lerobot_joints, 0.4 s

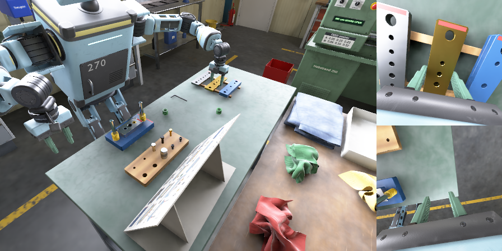R joints 131 78 -108 122 -86 90 39, 384 -383 151, 0 0 -100, 8 -100 0, 43. L joints 93 77 -86 92 86 -77 -72, 439 523 25, 0 0 -100, 100 6 0, 56. Torso joints 457. Base. Camera 975 -494 660, -44 60 -67, 78 62 4
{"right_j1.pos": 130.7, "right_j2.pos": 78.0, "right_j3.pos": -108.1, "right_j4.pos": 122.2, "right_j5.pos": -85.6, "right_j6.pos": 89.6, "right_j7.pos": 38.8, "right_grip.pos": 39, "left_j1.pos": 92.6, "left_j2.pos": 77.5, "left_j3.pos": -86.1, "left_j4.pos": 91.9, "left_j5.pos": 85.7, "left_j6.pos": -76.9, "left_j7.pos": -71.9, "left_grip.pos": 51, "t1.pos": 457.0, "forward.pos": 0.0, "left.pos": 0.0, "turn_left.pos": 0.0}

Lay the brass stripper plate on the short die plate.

{"right_j1.pos": 130.7, "right_j2.pos": 78.2, "right_j3.pos": -108.1, "right_j4.pos": 122.2, "right_j5.pos": -85.7, "right_j6.pos": 89.6, "right_j7.pos": 38.6, "right_grip.pos": 39, "left_j1.pos": 96.5, "left_j2.pos": 78.7, "left_j3.pos": -82.3, "left_j4.pos": 98.6, "left_j5.pos": 86.5, "left_j6.pos": -84.9, "left_j7.pos": -66.9, "left_grip.pos": 42, "t1.pos": 457.2, "forward.pos": 0.0, "left.pos": 0.0, "turn_left.pos": 0.0}
